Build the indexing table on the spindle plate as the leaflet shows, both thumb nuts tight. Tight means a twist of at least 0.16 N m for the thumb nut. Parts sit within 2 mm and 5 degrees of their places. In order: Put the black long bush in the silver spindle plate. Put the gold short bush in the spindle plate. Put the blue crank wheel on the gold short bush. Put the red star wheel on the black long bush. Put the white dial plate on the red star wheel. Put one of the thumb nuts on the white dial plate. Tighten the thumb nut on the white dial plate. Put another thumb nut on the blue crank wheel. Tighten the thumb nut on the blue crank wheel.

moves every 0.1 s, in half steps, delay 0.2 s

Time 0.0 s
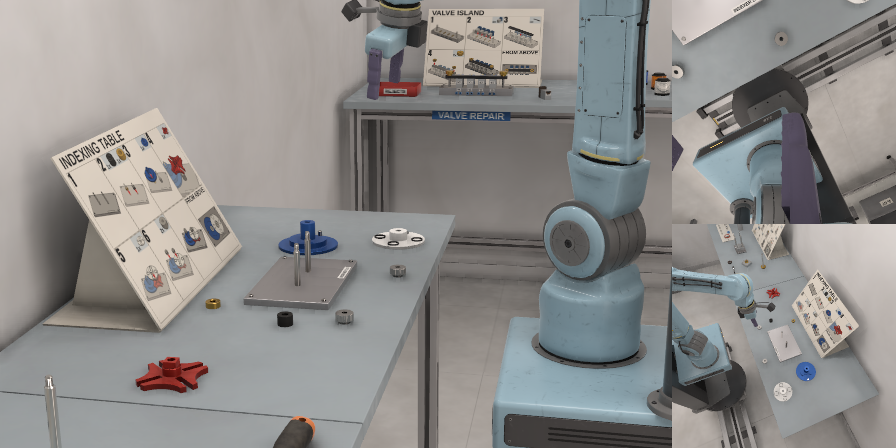C516 R519565667492597523545483588072e591512609

hold
B500496500
B500484500
B500469500
B500456500
B500447500
B500444500
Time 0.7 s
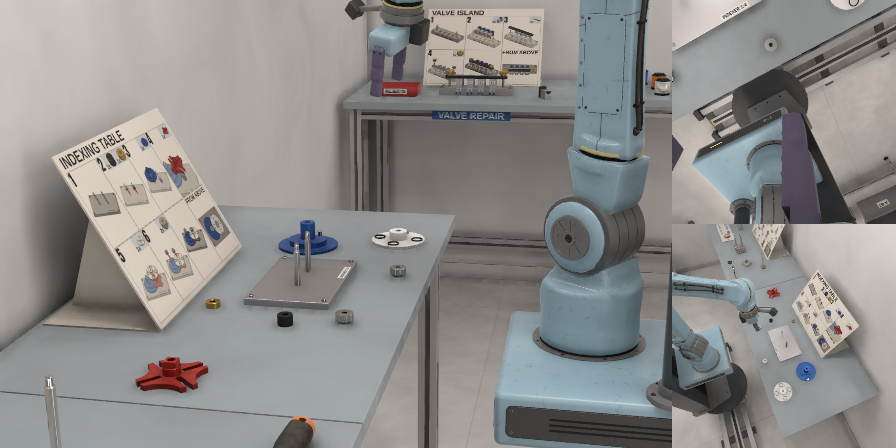C516 R521565676492597523545483587072e593512615

B501447500
B501455500
B500467500
B499482500
hold
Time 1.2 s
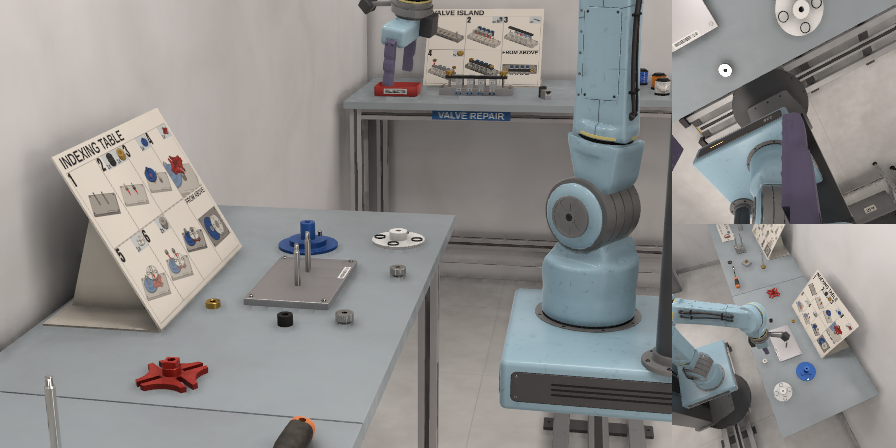C516 R527565703492597523545483588072e599512642

hold
hold
hold
hold
hold
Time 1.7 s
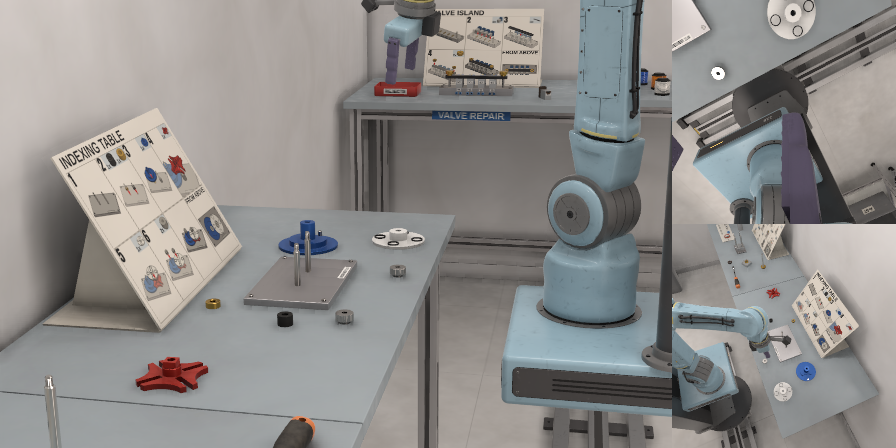C516 R528565705492597523545483588072e600512646

R491512487497494500500
R479528468494486502495
R466546450490478503500
R458556439488472504493
R453562433486468505500
R454564430486468508497
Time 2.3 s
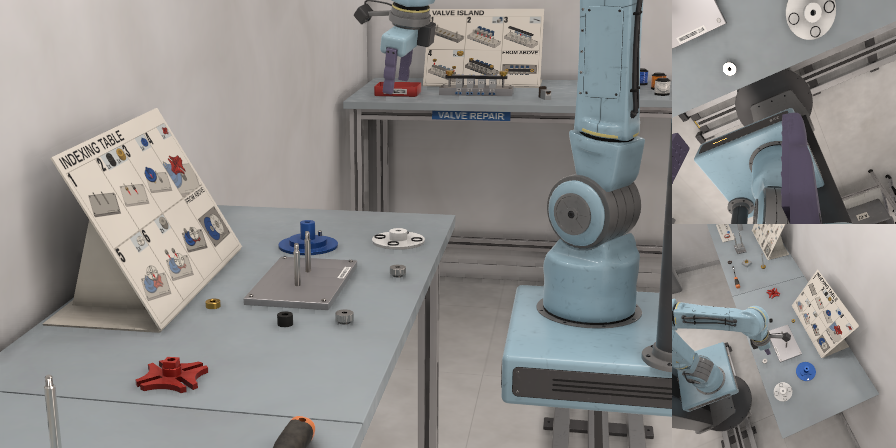C516 R524570699489598518537487592067e599512647

R452564431487468509500
R452564431487468509497
R452562431487468509500
R452560431488468511497
R452562431489468513500
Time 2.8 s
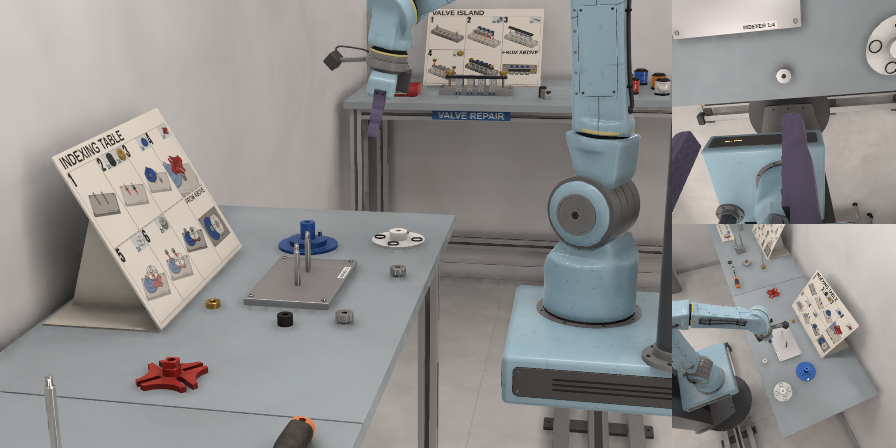C516 R511588680480598502509500600058e594512651

R453562433491468514496
R452564431491468514500
R451562429491470514497
R451562429490470517500
R452562431491470519497
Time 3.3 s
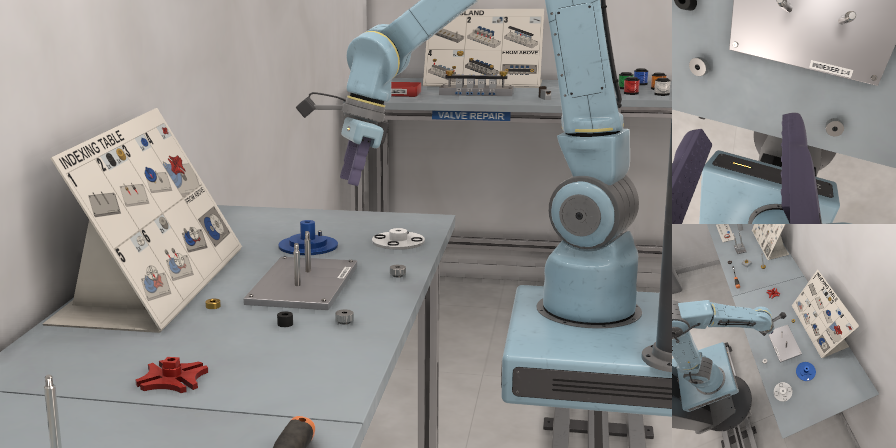C516 R498605662471595485479508597051e582513658

R453562433493470520500e425528547
R452562431494470519497e420536556
R452560434494472519500
R453560433494472522497
R454562434494472522500
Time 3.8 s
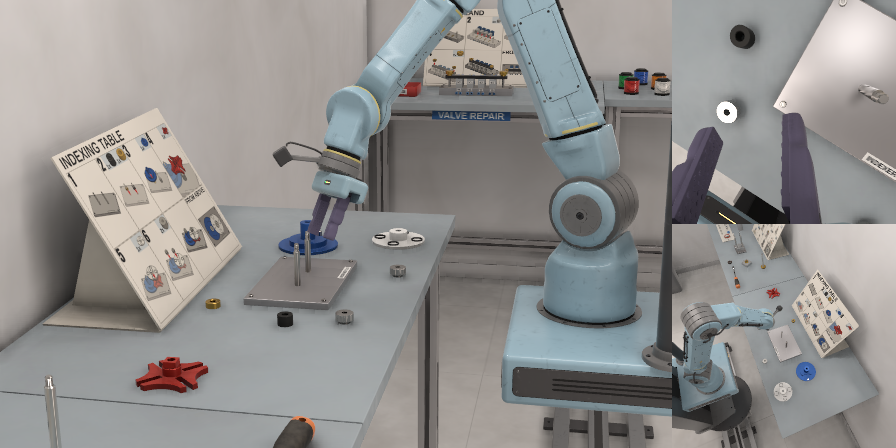C516 R485622643463588470451509587041e562520669

R459562443494474522500
R468554456494480519500
R480540475496486515500
R491520487499492508500
hold
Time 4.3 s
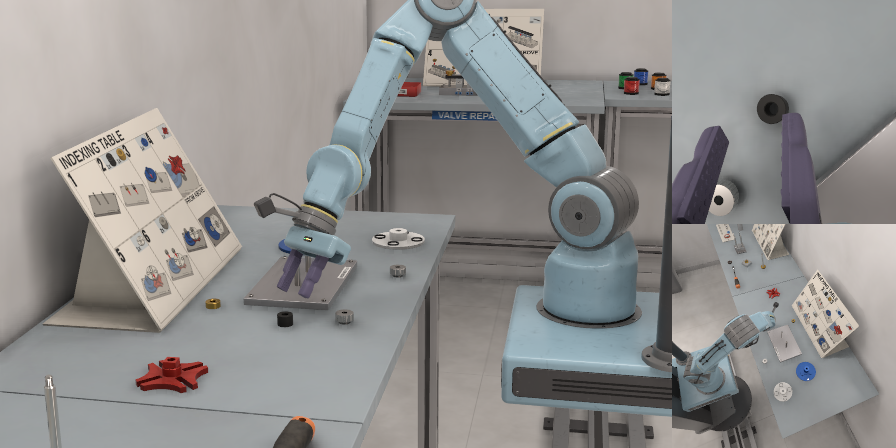C516 R474638626456579456431502573038e539537684

hold
hold
R493508500
R486518498500500500495
R490524497
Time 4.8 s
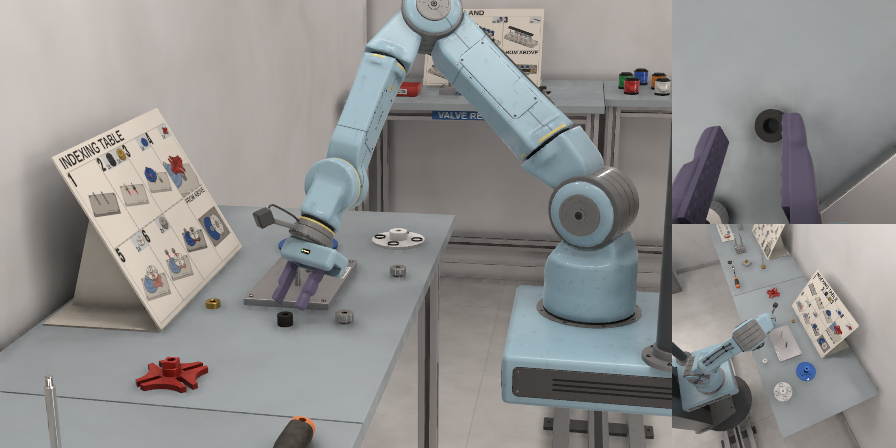C516 R473641625455577454429500570038e536541687

R500526497500500500490
R503520498
R502512496
R502504496
hold
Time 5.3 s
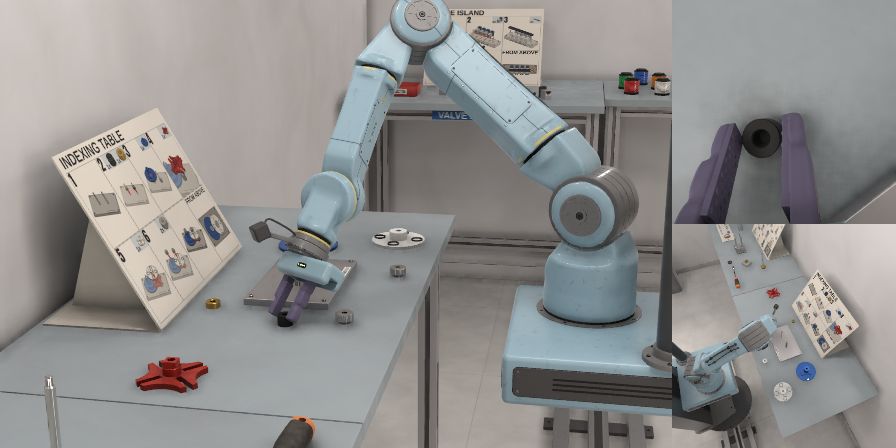C516 R472647624455577454429500570028e531546688

hold
R501500502500500500486
hold
R500500500
hold
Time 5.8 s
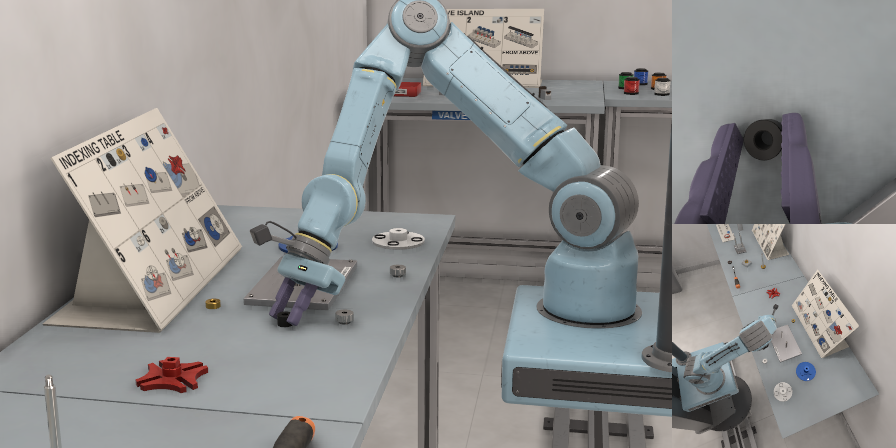C516 R472647624455577454429500570026e531546688

hold
hold
R501480509500504500500
R503458518500508500500
R507432530500512500500
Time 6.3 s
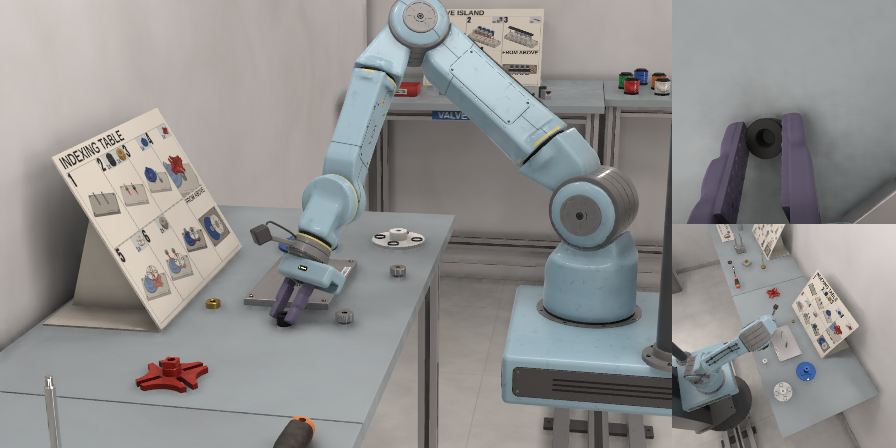C516 R472647624455577454429500570023e531546688

R506418542500518500500
R510418557500526500500
R511428569500532500500
R512450578500534500500
R514470584500536500500
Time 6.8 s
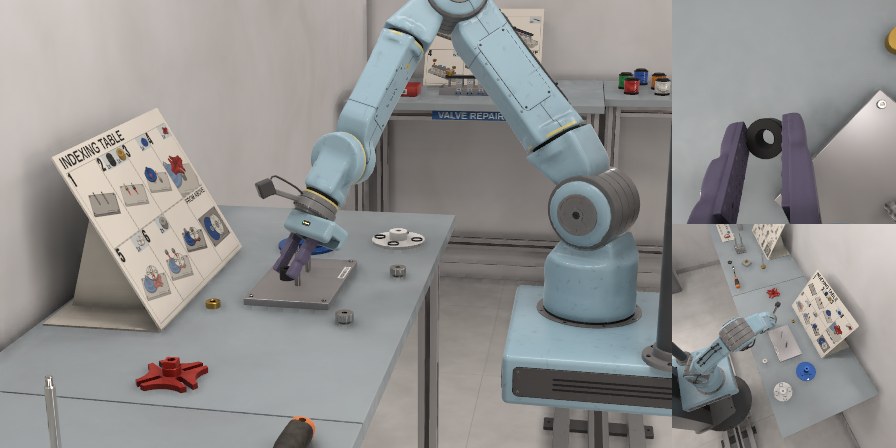C516 R474629634449577461440500580023e548531685

R515486585500538500500
R515494585502538499500
R515498585502536499500
R515498585500538500500
R516502583500538500500
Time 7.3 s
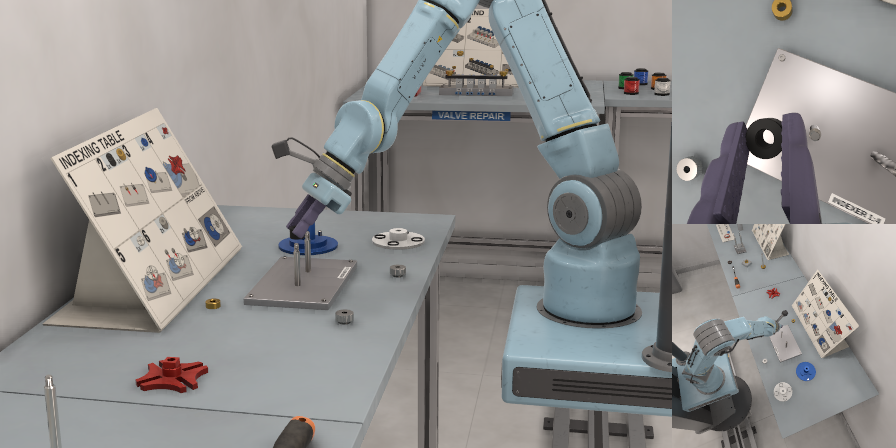C516 R478621656439577481470500595023e563523683

R514506577500536500500
R511510559500528500500e502498493
R509514536502518499500e495500494
R503510515503510500500e493500498
Re497500500
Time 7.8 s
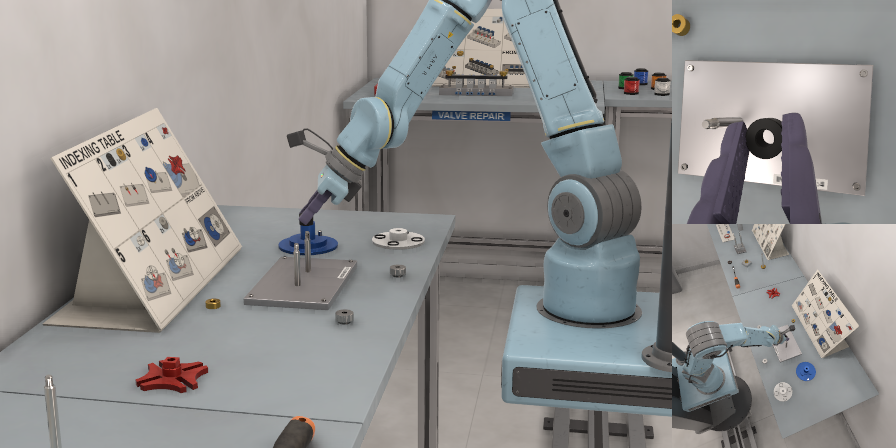C516 R482622677436577501502501600023e568521683

hold
hold
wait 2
R499500498
hold
hold
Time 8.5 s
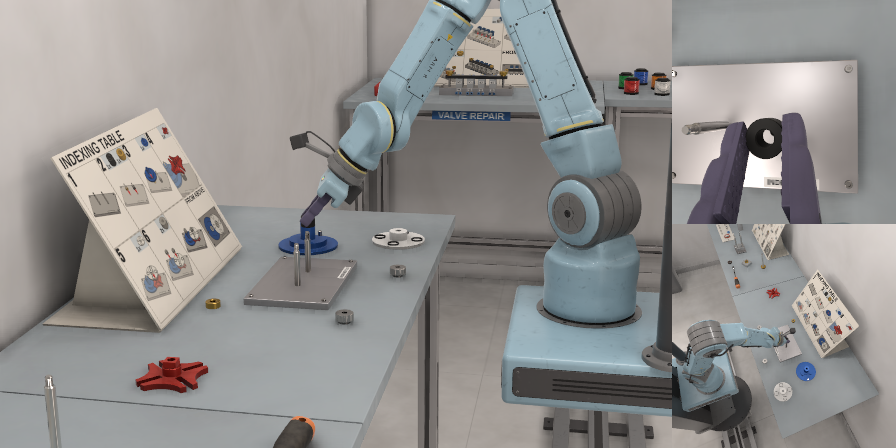C516 R482624679436577504506500600023e567521683

hold
R498506501
R498512501
R498518501
R498520501
R498522501
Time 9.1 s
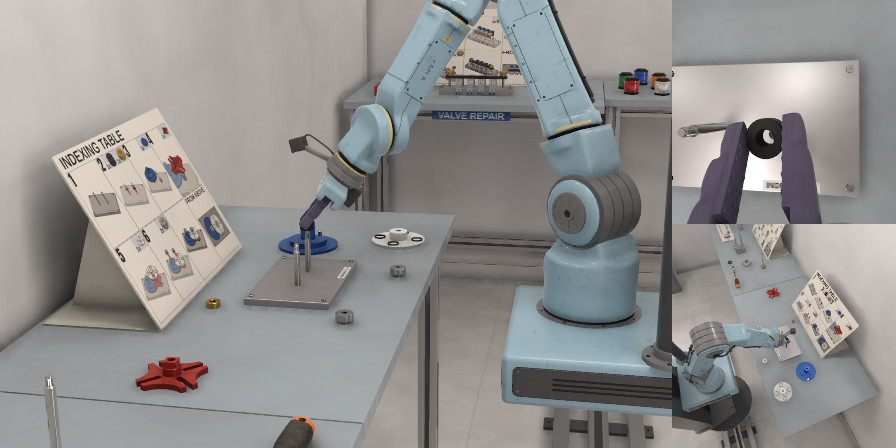C516 R482625679436577504506500600023e566522684

R500522500
R500528500
R500536500
R499550498
R499546498
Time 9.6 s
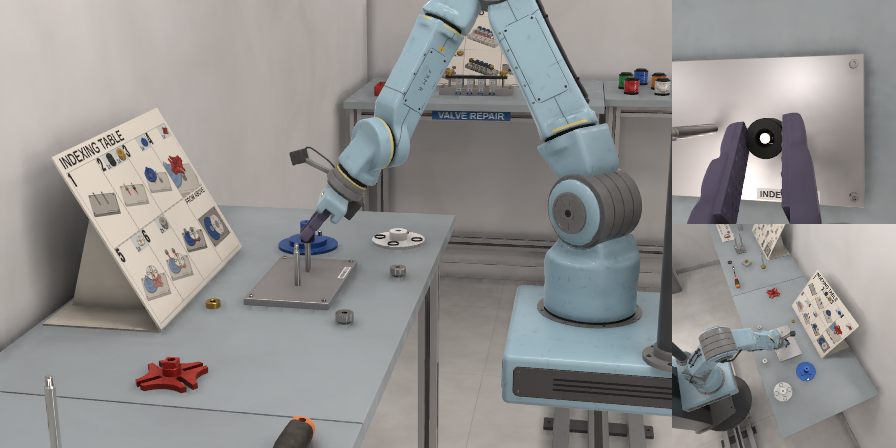C516 R482632679436577504507500600023e562526689

R499540498
R499534498
R500524500
R498516501
R497508500
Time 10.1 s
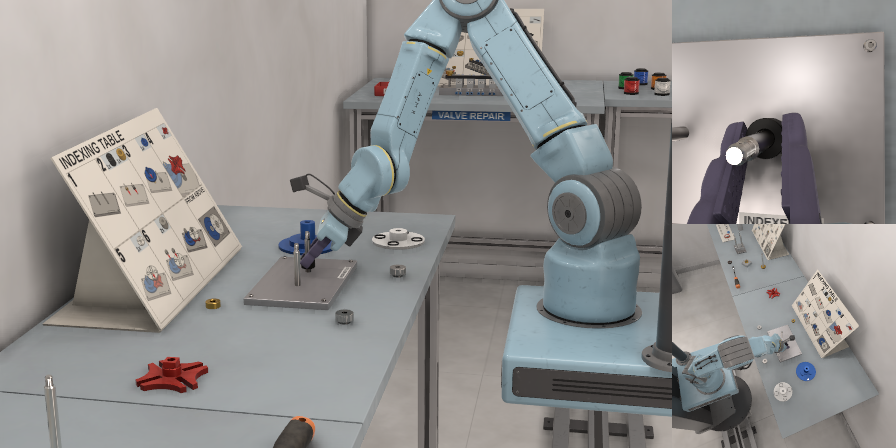C516 R482643679436577504506500600023e554534698

R499504498
hold
hold
R500500500
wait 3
R500500500500500500511
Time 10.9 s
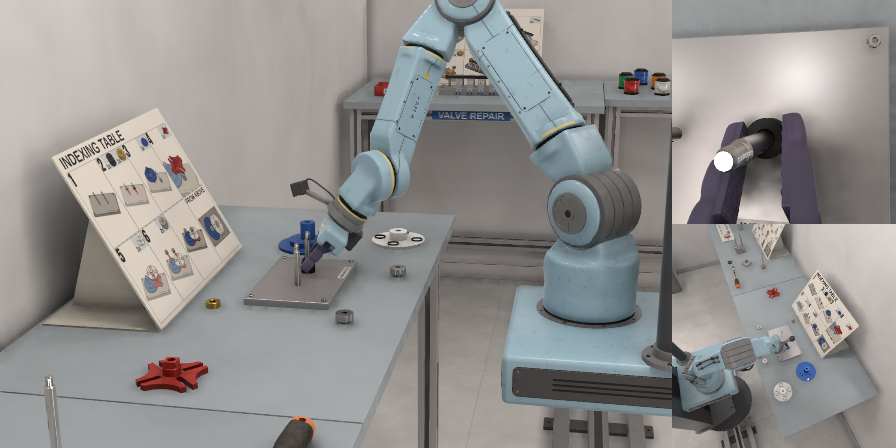C516 R482644679436577504506500600023e553536700

hold
hold
hold
R498500501
R498496504
R499494506
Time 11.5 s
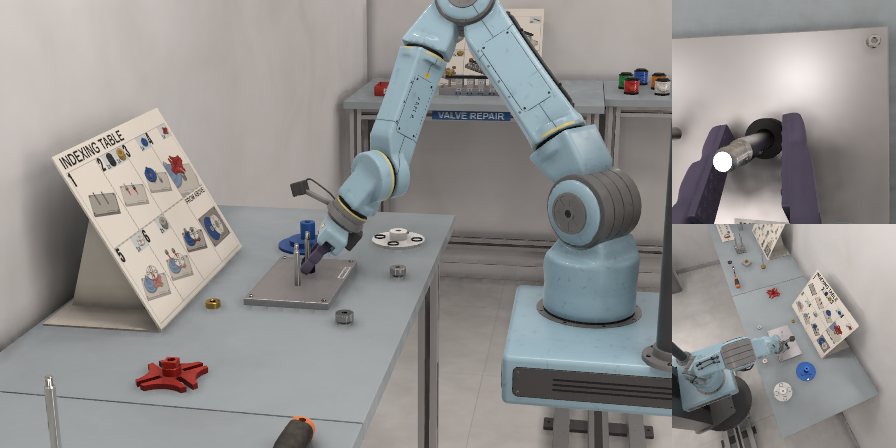C516 R482644679436577504506500600034e553536700

R501496504
hold
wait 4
R501500502
hold
hold
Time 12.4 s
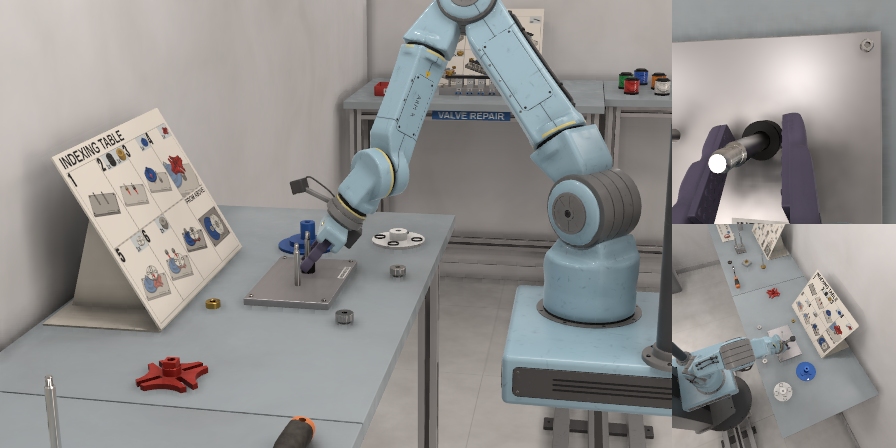C516 R482643680436577504506500600034e553536700

hold
R504480499
R512454499
R515426494
R508414487498502501500
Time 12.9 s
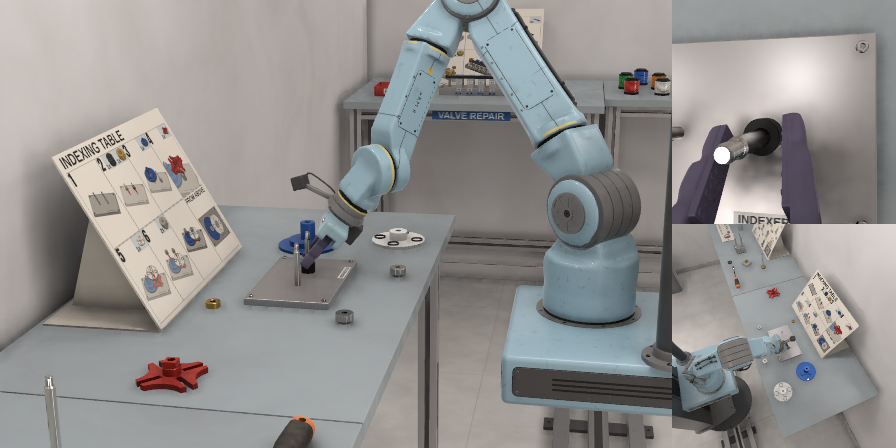C516 R482640680436577504506500600034e555534699

R472434466501506504500
R436466446500508507503
R414490434500508507500e437512457
R412496433501508509500
R412500433501508509500
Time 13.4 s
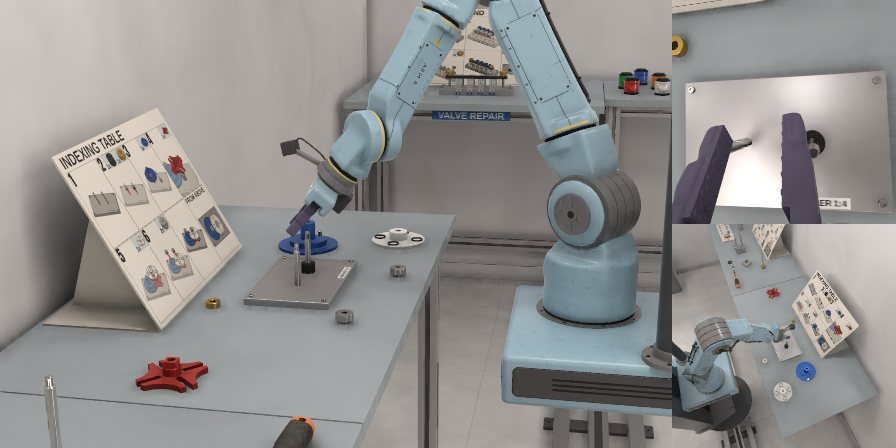C516 R475625671433574507511500599037e562523682

R412504433501508509500
R419514440501508509500
R430528447502508506500
R450546462502506506500
R470562475502506506500
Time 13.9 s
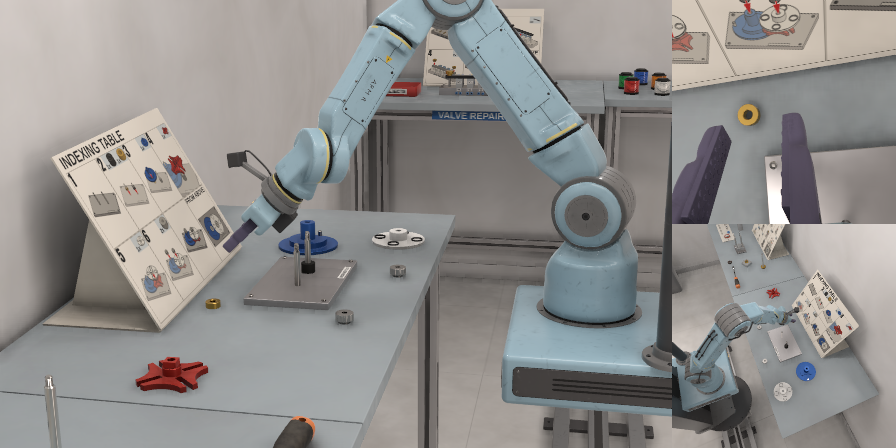C516 R452627654429569513518500598037e542531672

R481562487502504506500
R487550489501504504500
R494528495500502503500
hold
R501500502
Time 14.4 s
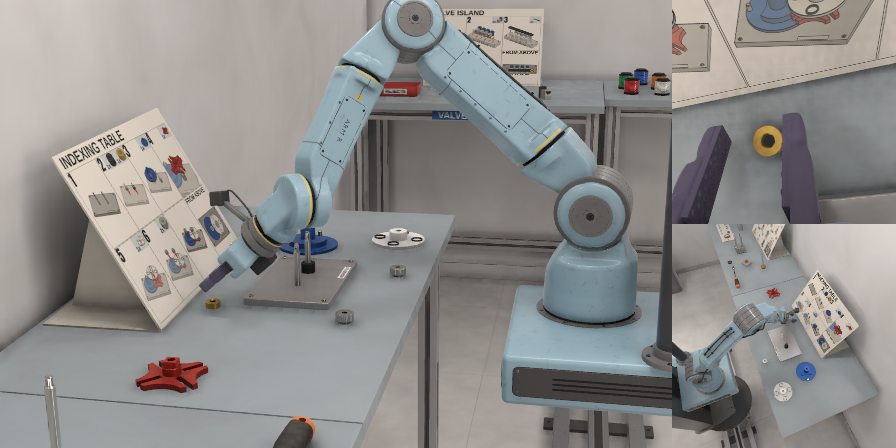C516 R445640648427566517523500597037e526543670

hold
R500502500
R502510499
R502522496500500500496
R501528494
R498526494500500500493
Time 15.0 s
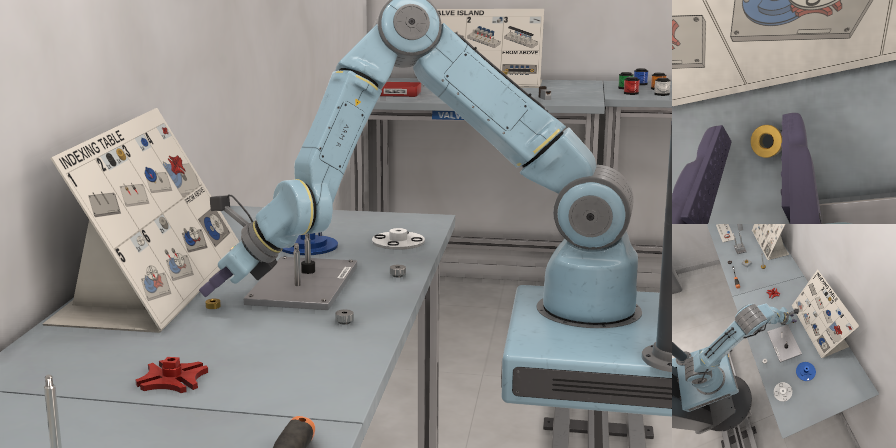C516 R445642648426566517523500597037e525545671

R498518494
R499512496
R500506497
hold
hold
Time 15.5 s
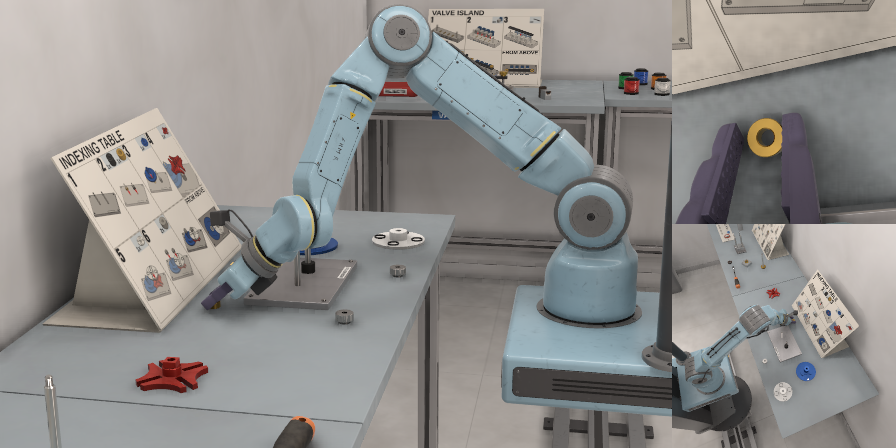C516 R445648647426566517523500597028e521549671

R500500500500500500487
hold
hold
hold
hold
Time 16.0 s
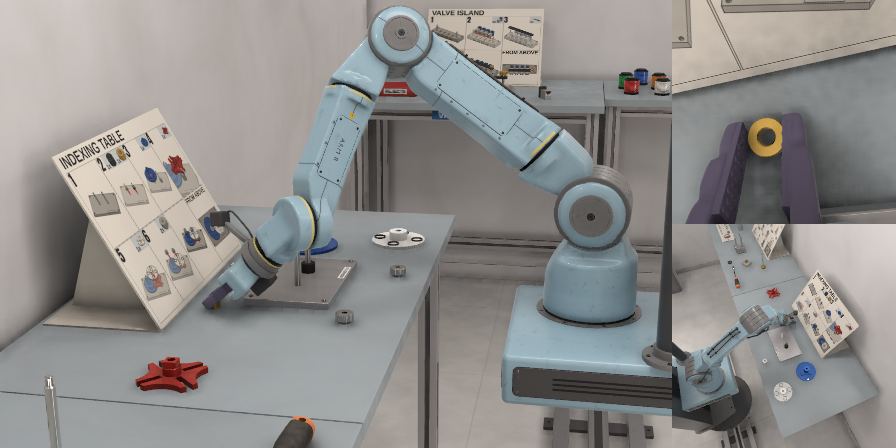C516 R445648647426566517523500597023e521549670

hold
R500500500500500500490
hold
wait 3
R507478502500498500500
R518454507
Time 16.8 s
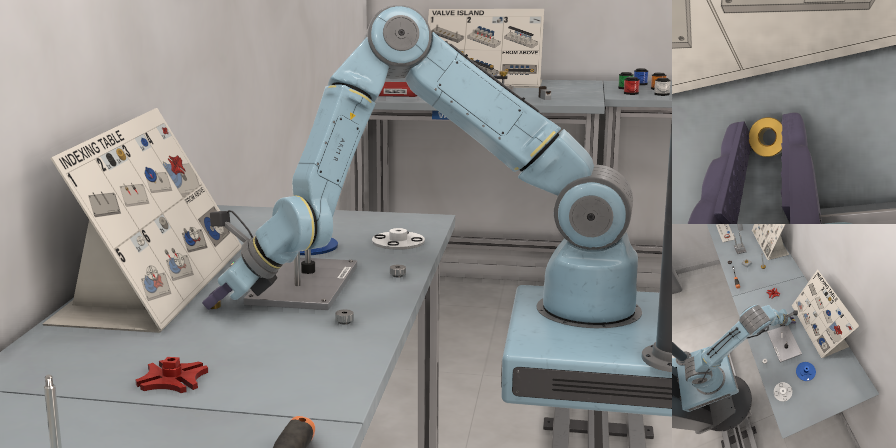C516 R445648647426566517523500597022e521549670

R536430516500496500500
R549420523500494500500
R568424532500490500500
R580440538500488500500
R589458544500488500500
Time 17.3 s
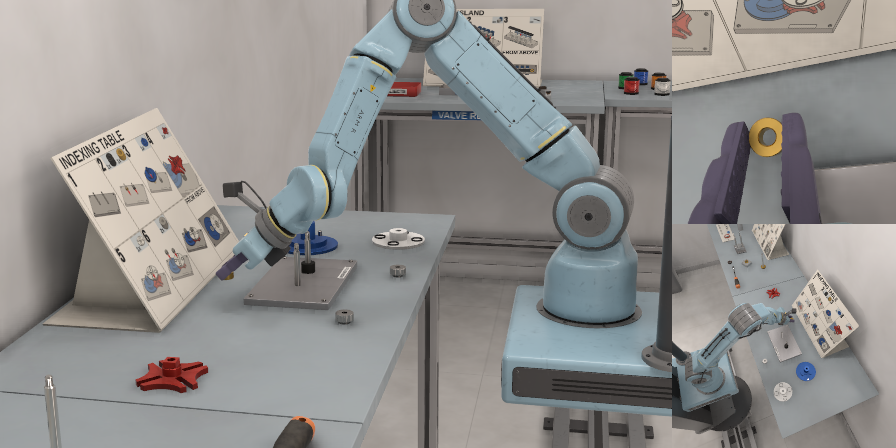C516 R452634650426565515519500598022e533537671

R589476541500488497500e585462535
R575494535500488497500e563478536
R553506526500492500500
R527508513500496500500
hold
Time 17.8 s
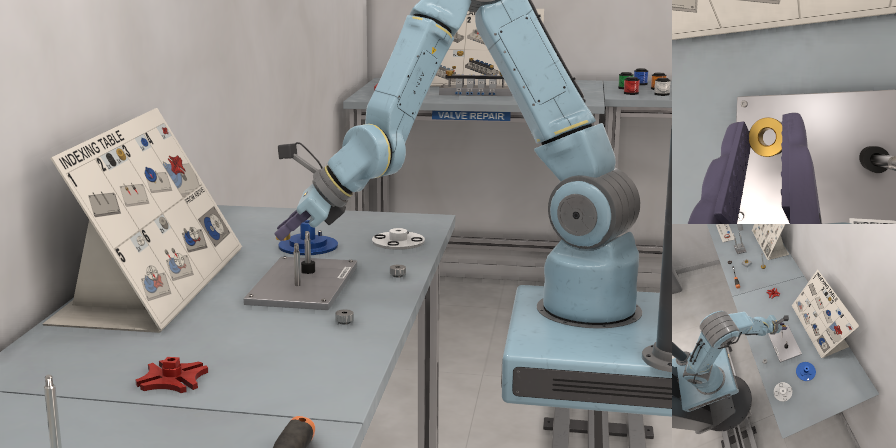C516 R474623660425566506508500600022e556524679

hold
hold
hold
R500508500
R500514500
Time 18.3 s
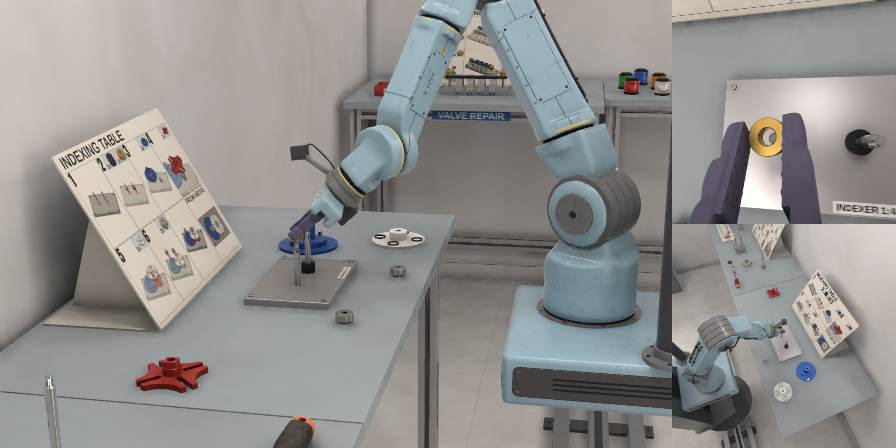C516 R478624662425566505506500600022e558524681

R500518500
R502520499
R500520500
R500522500
R500530500
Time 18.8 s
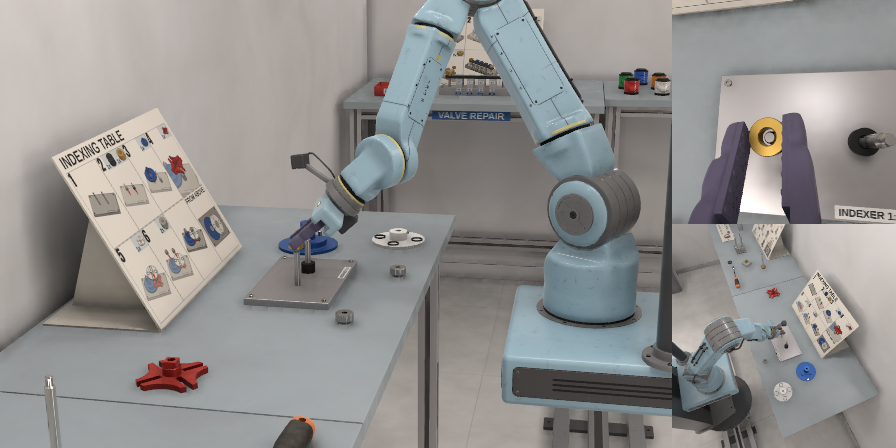C516 R478629662425566505506500600022e555527683

R499540498
R499546498
R499544498
R497538500
R500528500
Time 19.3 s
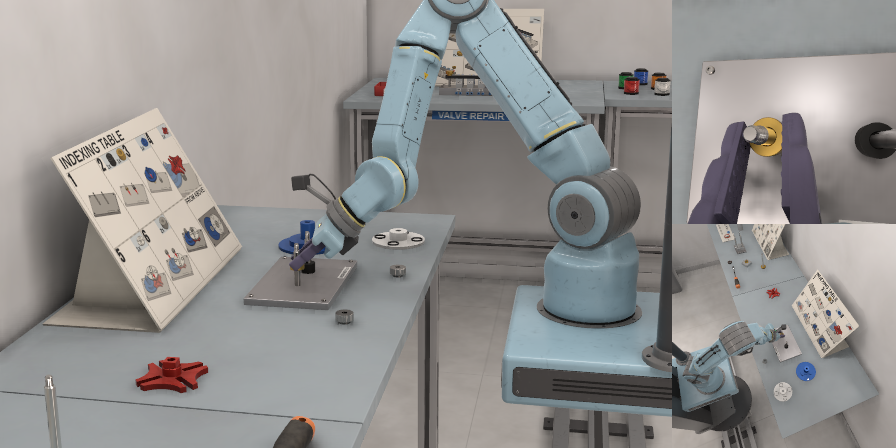C516 R478638662425566505506500600022e547533688

R499520498
R499516498
hold
hold
R500500500500500500500
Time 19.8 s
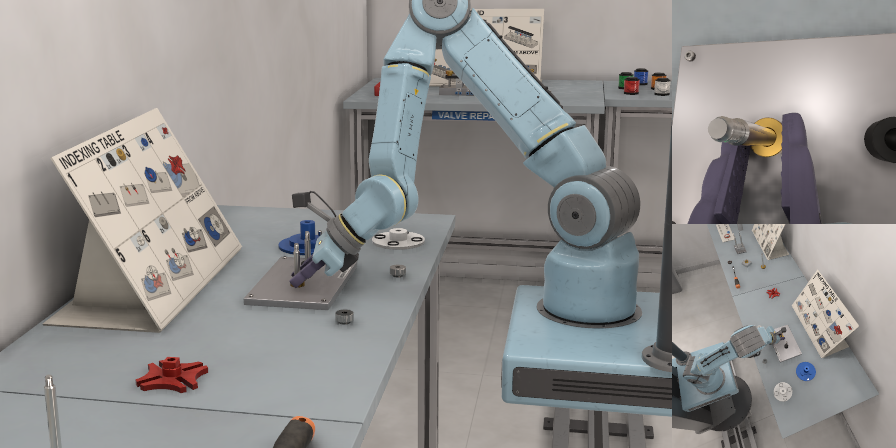C516 R478644662424565505506500600022e540540692

hold
hold
hold
R499500498500500500512
hold
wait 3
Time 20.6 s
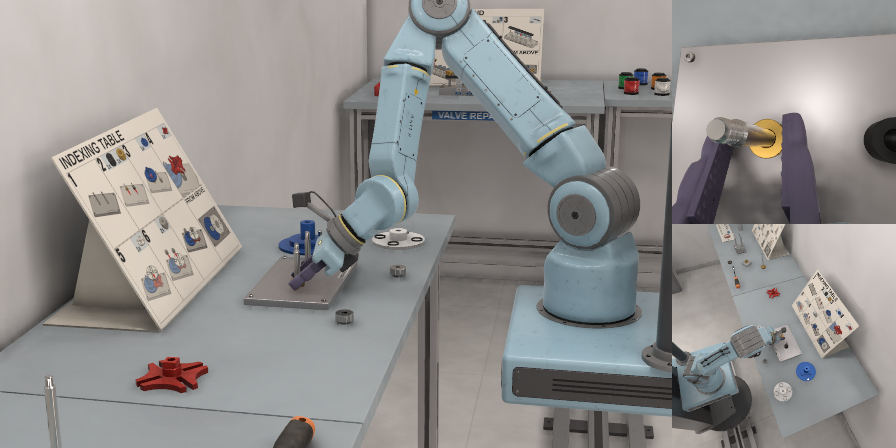C516 R478644662424565505507500600034e540540692

R500498503
R500496507499500498500
hold
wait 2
R506480501
R511456502500498500500
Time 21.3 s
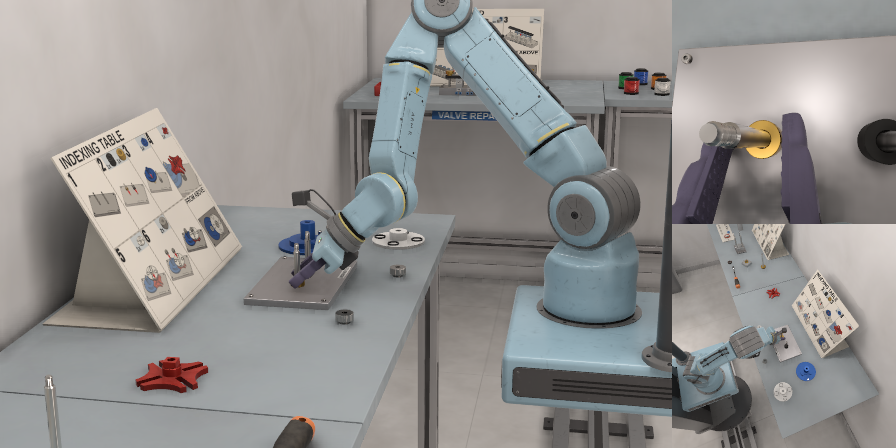C516 R478644663425566505507500600034e541539693

R517432513500492500500
R516422525499484498500
R509436540499476498500
R500462552499468498500
R493476562499464498503
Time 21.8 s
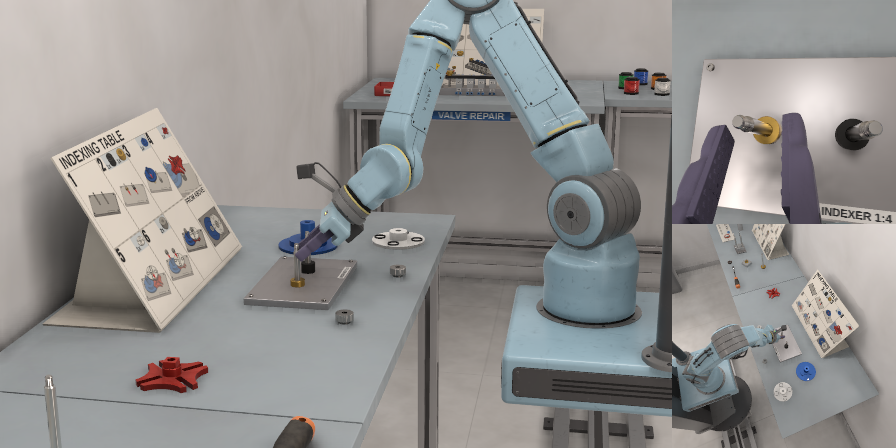C516 R481631665425566500501501600034e557528690

R493484572502460499500
R491492579502454499503
R487494584499452498500
R488494585499454498500
R490496584500454500500
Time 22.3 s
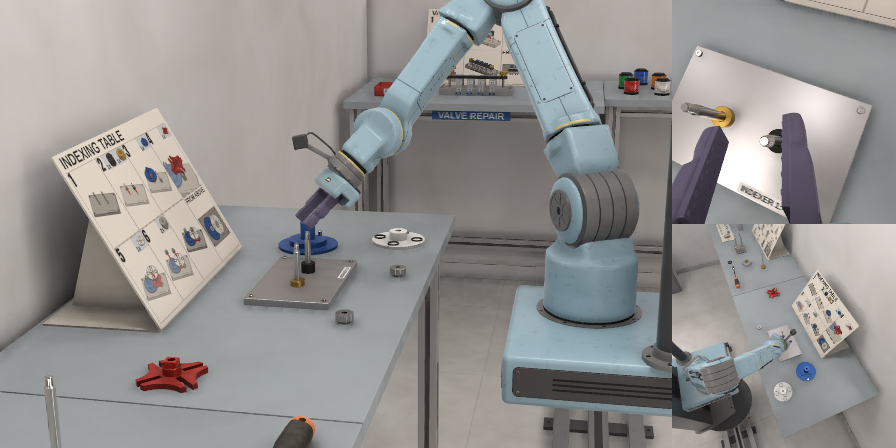C516 R480624682430567475466500594039e574535713

R490496584500454500500e508580566
R490496581500454497500e488562541
R491500576500452497503e467550526
R491510573500452500500e458554523
R493524565500452500500
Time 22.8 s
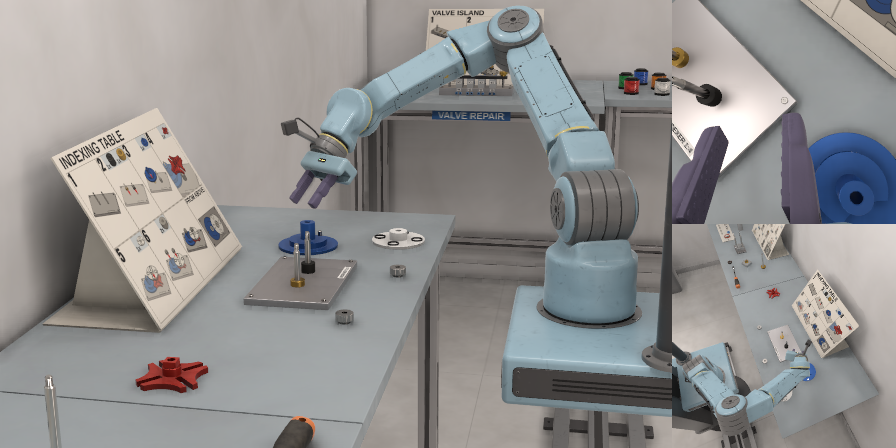C516 R477622705448568449430500571039e580558735

R496536552502454499500
R498540534502464499500
R499532516502476499500
R499518506
hold
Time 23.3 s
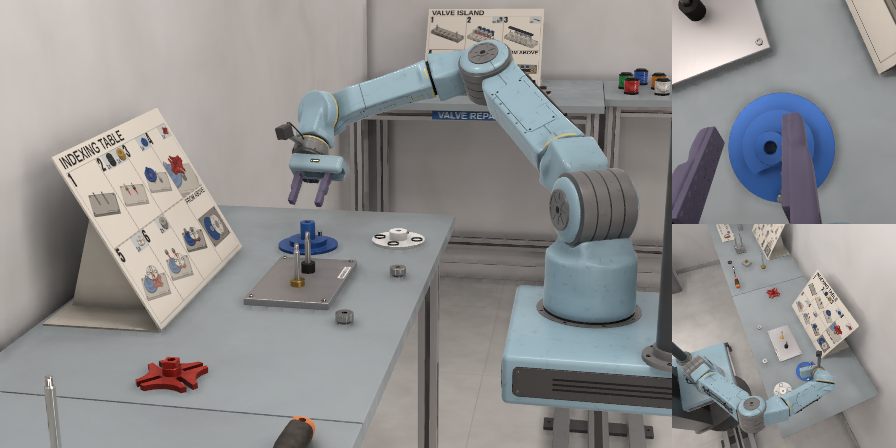C516 R476629722473569433407500536042e567573740

R499500498500500500500
hold
R502506499
R504522499
R506534498500500500496
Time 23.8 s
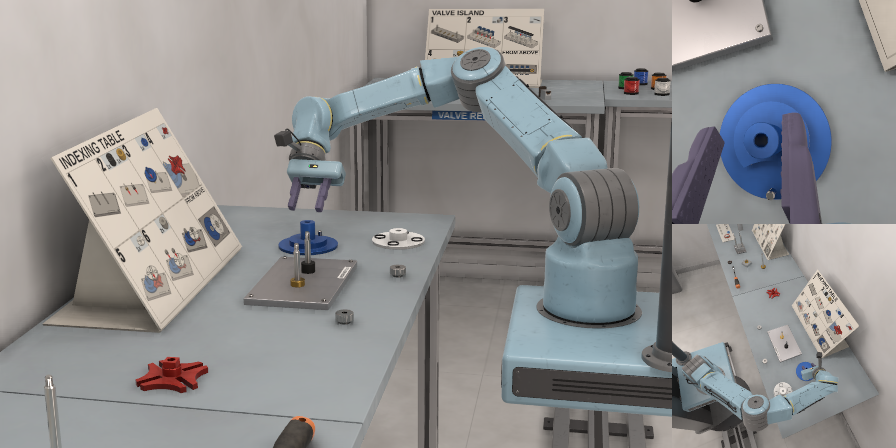C516 R476631722477569432405500532042e565575740

R506538498
R504534499500500500491e503524510
R506528498
R506518498
hold
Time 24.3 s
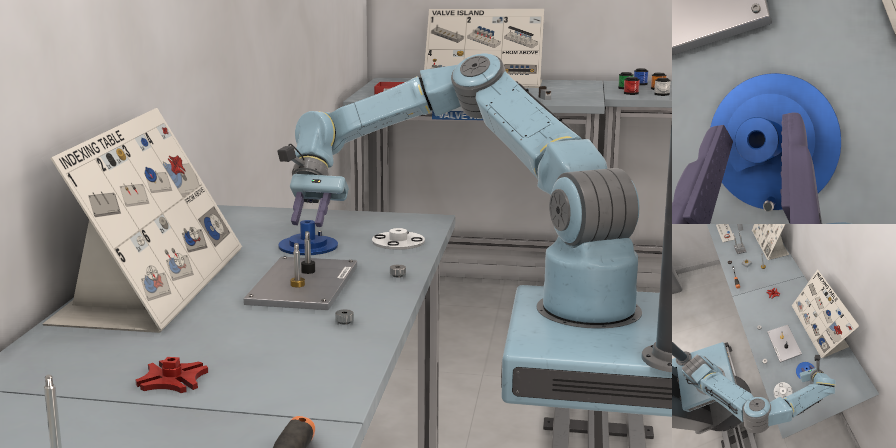C516 R477639722477569432405500532032e566579742

R501502502
R501500502500500500486
R500500500
hold
hold
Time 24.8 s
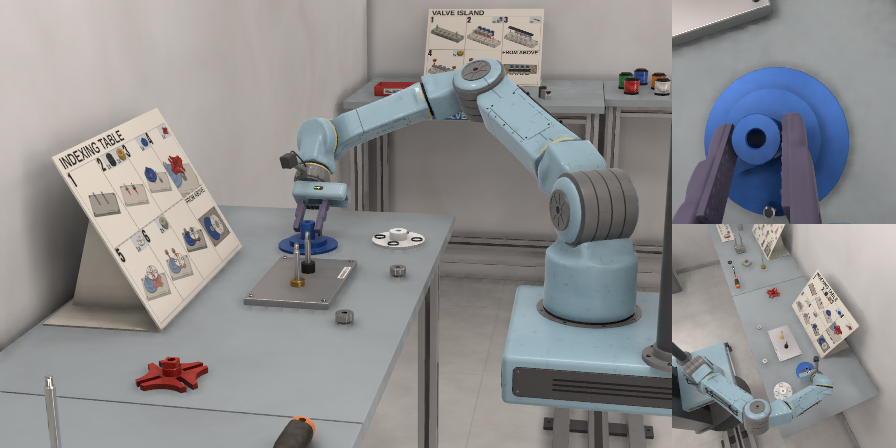C516 R478642722477569432405500532028e566581743

hold
hold
R499482491500512500500
R497462480500526500500
R498434467500542500500
